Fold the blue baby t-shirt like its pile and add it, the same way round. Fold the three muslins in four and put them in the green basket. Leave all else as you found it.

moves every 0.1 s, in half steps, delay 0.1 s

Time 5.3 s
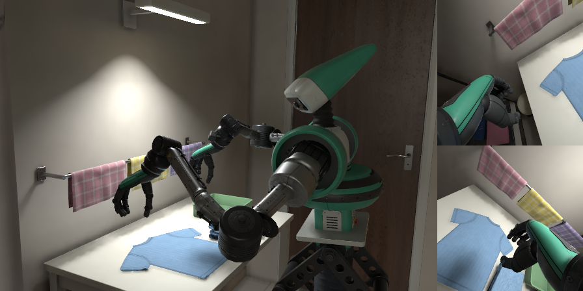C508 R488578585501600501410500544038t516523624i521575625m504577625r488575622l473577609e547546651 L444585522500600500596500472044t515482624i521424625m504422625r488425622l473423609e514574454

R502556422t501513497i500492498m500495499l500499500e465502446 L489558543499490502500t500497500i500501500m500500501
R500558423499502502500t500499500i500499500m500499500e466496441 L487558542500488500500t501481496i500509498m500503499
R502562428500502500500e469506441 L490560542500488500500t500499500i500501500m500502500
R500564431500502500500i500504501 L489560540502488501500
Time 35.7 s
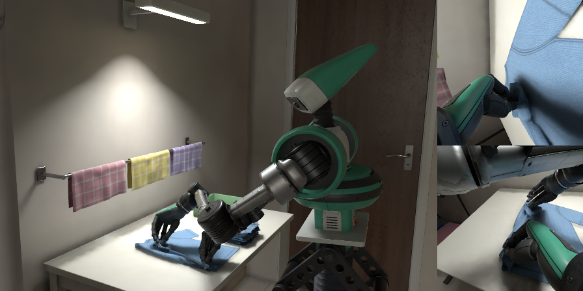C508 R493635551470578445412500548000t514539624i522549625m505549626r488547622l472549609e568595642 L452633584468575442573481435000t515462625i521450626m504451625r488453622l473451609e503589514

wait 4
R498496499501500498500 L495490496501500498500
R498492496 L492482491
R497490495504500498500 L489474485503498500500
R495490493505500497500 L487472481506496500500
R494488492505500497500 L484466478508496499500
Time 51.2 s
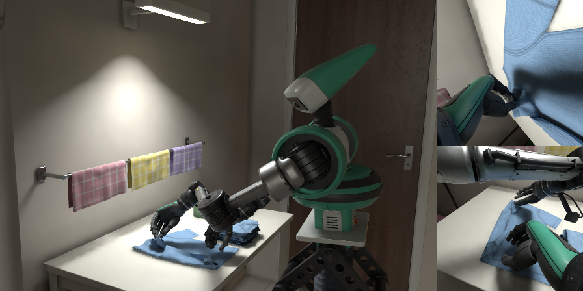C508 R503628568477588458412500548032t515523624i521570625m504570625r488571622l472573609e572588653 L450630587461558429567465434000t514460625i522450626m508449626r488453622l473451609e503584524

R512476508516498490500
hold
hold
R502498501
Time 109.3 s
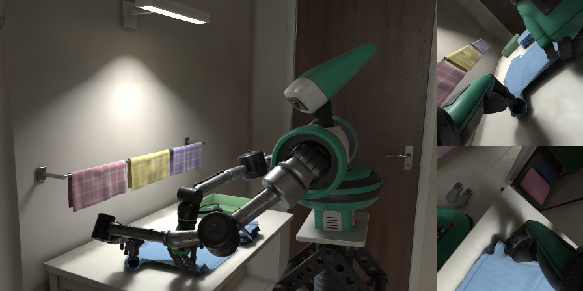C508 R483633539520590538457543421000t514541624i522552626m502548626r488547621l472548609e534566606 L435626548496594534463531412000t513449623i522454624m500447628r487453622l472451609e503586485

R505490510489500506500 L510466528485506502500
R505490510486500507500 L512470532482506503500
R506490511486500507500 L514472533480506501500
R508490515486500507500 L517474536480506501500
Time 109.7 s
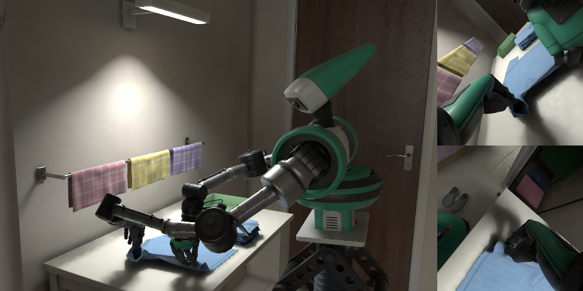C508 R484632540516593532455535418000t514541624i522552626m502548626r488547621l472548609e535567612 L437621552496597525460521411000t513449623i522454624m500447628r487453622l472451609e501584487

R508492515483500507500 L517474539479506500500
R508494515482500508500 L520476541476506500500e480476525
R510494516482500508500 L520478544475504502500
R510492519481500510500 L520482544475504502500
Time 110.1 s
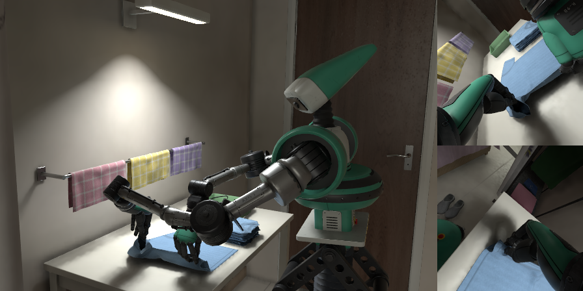C508 R486630543511597521454523414000t514541624i522552626m502548626r488547621l472548609e538570622 L441616559496600509456507411000t513449623i522454624m500447628r487453622l472451609e498581491

R510494519481500510500 L520484544475504502500
R510496519481500510500 L521490542475504505500
R510498516481500510500 L523496541475504507500
R508498515480500511500 L521502540477502512500
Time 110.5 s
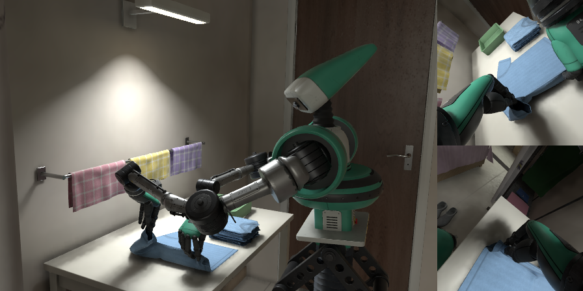C508 R487629546502600506453506412000t514541624i522552626m502548626r488547621l472548609e545574635 L446613569493599488453486413000t513449623i522454624m500447628r487453622l472451609e495576501

R508500515478500510500 L520506538477500514500
R508504515478500510500 L519514536475500513500
R508506515480500511500 L518518534475500513500
R507508514480500511500 L516522533478500513500
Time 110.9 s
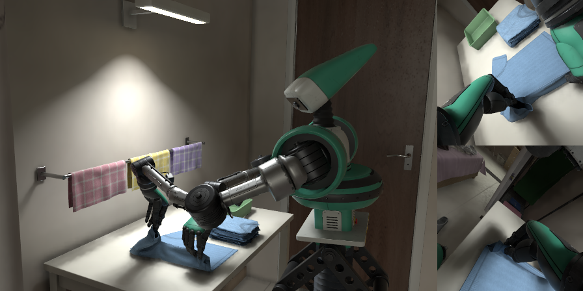C508 R489629548495600492453491412000t514541624i522552626m502548626r488547621l472548609e551578641 L449614575485595473454469416000t513449623i522454624m500447628r487453622l472451609e494575507

R505508512481500510500 L518522531478500513500
R506508511481500510500 L516522527478500513500
R505508510481500510500 L513524525480500511500
R506510508482500508500e525510517 L513526522481500510500
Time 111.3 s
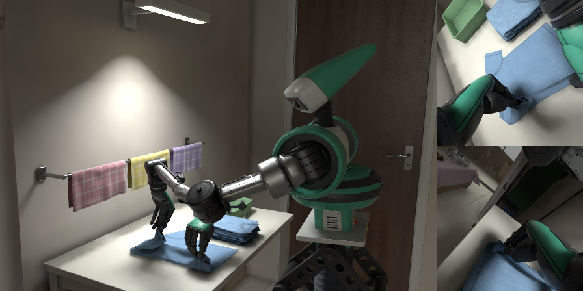C508 R490631551487597478454475415000t514541624i522552626m502548626r488547621l472548609e558582647 L452619581477588458458452423000t513449623i522454624m500447628r487453622l472451609e495574515

R505510507485500508500 L511526520481500510500
R505510507486498507500 L511528518484500510500
R503510505486498507500 L510530516485500508500
R502510507486500507500 L509530514485500508500
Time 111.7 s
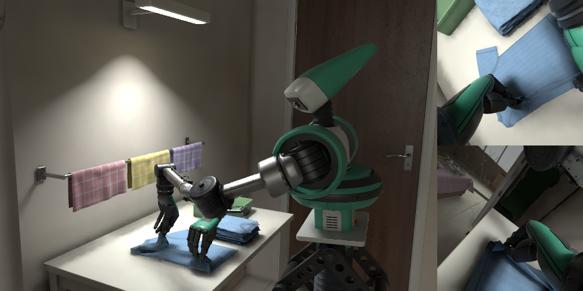C508 R491633552482593467456463418000t514541624i522552626m502548626r488547621l472548609e563584650 L455625585471579446462439430000t513449623i522454624m500447628r487453622l472451609e497574523

R502508504489502506500 L508528512488502508500
R503508503490500505500 L506526511489502506500
R503506503492500503500 L503524508490500505500
R500504503
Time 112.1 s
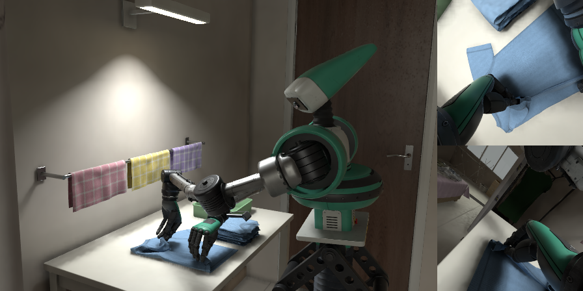C508 R491634552478589460458454422000t514541624i522552626m502548626r488547621l472548609e567587650 L456631587467572439465431437000t513449623i522454624m500447628r487453622l472451609e499574530

R499502502499500502500 L502504501499500502500
hold
R501500498
hold
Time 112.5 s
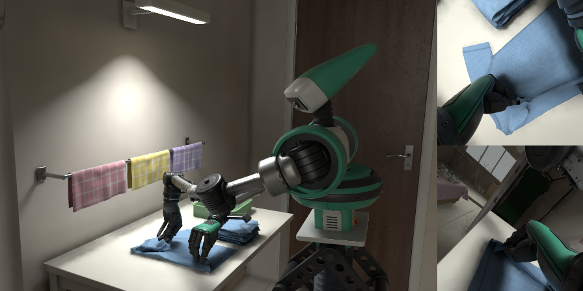C508 R491635553477588458459452423000t514541624i522552626m502548626r488547621l472548609e568588650 L456632587466570437467429438000t513449623i522454624m500447628r487453622l472451609e500574532

hold
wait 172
L502500504499500502500
R502500501499500502500 L502502507496500502500
R502502501 L505502510495500503500
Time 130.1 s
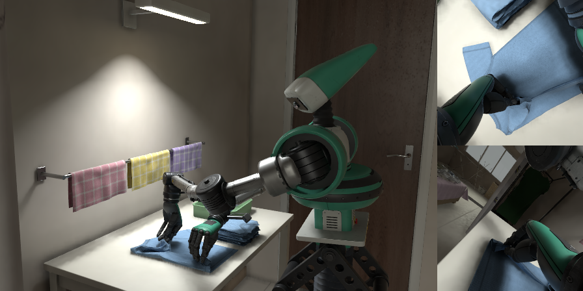C508 R491635553477588458459452423000t514541624i522552626m502548626r488547621l472548609e568588650 L456632588466570437467428439000t513449623i522454624m500447628r487453622l472451609e501574533

R502504501497500500500 L505502512495500503500
R500502503496500502500 L507504514495500503500
R500502503496500502500 L507504517495500503500e507488525
R502502501 L507504514495500503500e506486524
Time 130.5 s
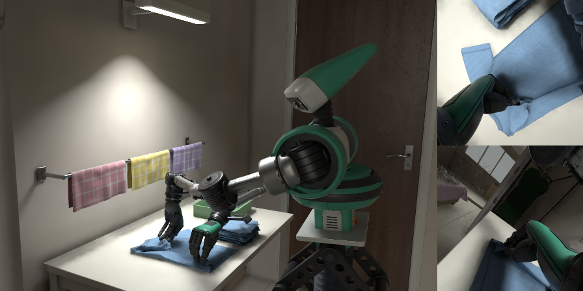C508 R491636553476586456459450424000t514541624i522552626m502548626r488547621l472548609e570590650 L457633590465566434468425442000t513449623i522454624m500447628r487453622l472451609e503572538

R502502501499500502500 L505504512495500503500e509486524
R502500501497500503500 L504502511496500502500e510488522
R502502501 L505502510497502503500e508492518
L503502505e502494510
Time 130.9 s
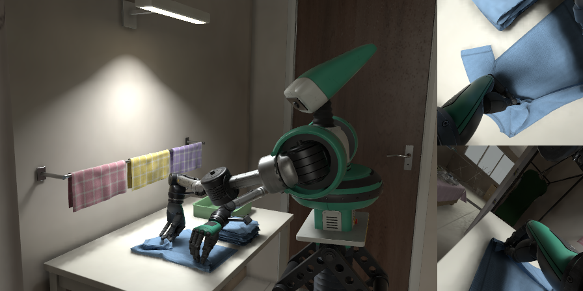C508 R491636553475586455460448425000t514541624i522552626m502548626r488547621l472548609e571591650 L458634592463563432470423444000t513449623i522454624m500447628r487453622l472451609e504570542

Le500498503
hold
hold
hold
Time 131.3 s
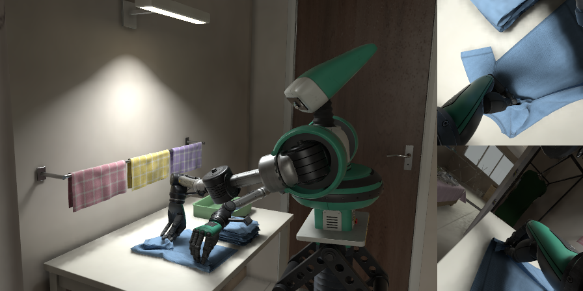C508 R491636553475585454460448425000t514541624i522552626m502548626r488547621l472548609e571591649 L459634593462563432470422445000t513449623i522454624m500447628r487453622l472451609e505570543

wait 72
Rt506535481i497478489m502491494r500502501l500502500 L500498500t507471483i497516491m505515491r500498500l500499500
Rt503517492i498492496m502501498r499509501l499508501 Lt504491494i499503497m503504495r500492500l499492501
Rt501495499i499509500m501511500r499515501l499514501 L500496500t503513501i500488501m502493497r499485500l499485501e495490503
R502498501t501486500i500513500m501514500l500515500 L500494503t503521502i500481502m503490497r499485500l500484500e496488505
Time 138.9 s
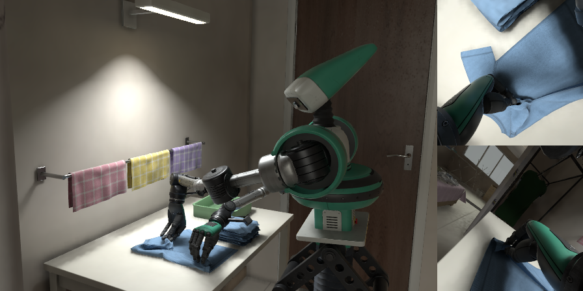C508 R491636553475585454460448425000t514542624i522553626m502549625r487549622l472551609e571591649 L458634593462563432470422445000t513448622i522453624m500446628r487451622l472449609e505570542

R503496503t501483501i500514499m502515499r501508499l501509499 L502492504t503528503i500485502m503491498r500489501e495488506
R505496507t500489501i500507499m501510500r501507499l501507499 L505492507i500488501m503492499r501494500l501494499
R506496511501500498500t500497500i500501499m501504500 L505492510501498498500t500507501i499496500m501497500
R508496515503500497500i500499500r500503500 L508492512505498497500
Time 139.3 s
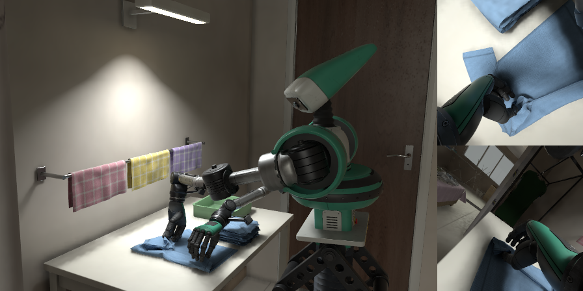C508 R492636554475585454460448425024t515527624i521567625m504566625r488563621l472566609e572591650 L459633594462563432470422445023t516473624i522436625m504434625r487435622l472433609e504567543

R510492519505500497500t500501500 L510488519510500495500t500497500
R511488520508500497500 L511482520511500494500t500498500e491486492
R511482520508500497500 L508482515511500494500e486484488
R511476518507500495500 L502482507510500495500
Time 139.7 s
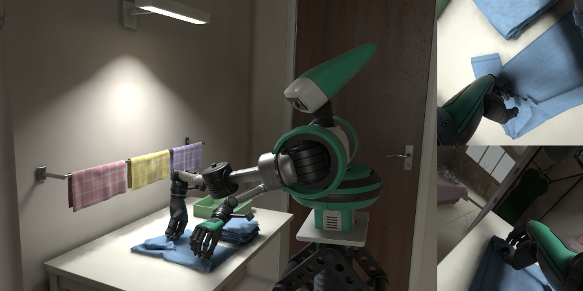C508 R494634558476587458459451423024t515528624i521566625m504566625r488566621l472568609e573588654 L461631598465567435468426441023t515472624i521434626m504434625r488434622l472431609e503566543

R510468519508500494500e495464524 L503482503511500494500
R511466520511500494500 L503478503511500494500
R513464525511500494500 L504476501512500492500
R515462532510500495500 L504472501514500493500
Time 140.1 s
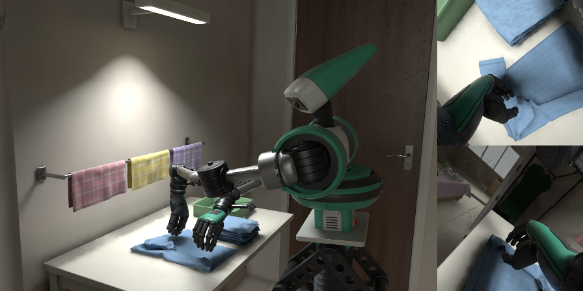C508 R496629562480591463457458420023t515528624i521566625m504566625r488566621l472569609e572581659 L462627599468574441465432435023t515472625i521434626m504434625r488434622l472431609e500564539

R515460540510500495500 L506472500515498492500
R517460544510500495500 L505470497516498490500
R518460550508502494500 L505470494518500492500
R518460555508502494500 L505470491519500493500
